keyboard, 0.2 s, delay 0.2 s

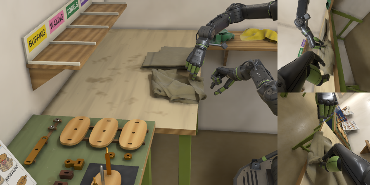R 231 810 1707, -27 96 3, -31 -6 -95, 0, tips 16 38 126, 17 54 126, 6 44 64, -10 41 57, -21 40 52. L 300 785 1522, -63 77 1, 23 21 -95, 16, tips 15 -25 124, 16 -69 126, 6 -44 74, -10 -40 66, -21 -39 60. Base. Camera 855, -2 46 89, 100 4 0

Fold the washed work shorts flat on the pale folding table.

R> r17 w5 k1 e1 j1 ring -1 1 -1 little 0 1 -1
